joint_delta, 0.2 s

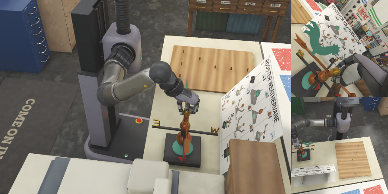R joints 140 79 83 71 -83 -97 -14, 427 -468 1021, 0 1 -100, 99 17 0, 12, tips 8 21 105, 15 53 105, 5 38 60, -8 35 52. Torso joints 572. Base. Camera 486 -1252 1799, -19 71 -67, 97 25 -1

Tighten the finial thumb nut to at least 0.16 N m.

R500500500500499499501488t507505499i498497499m500500500r500500499 B500500500
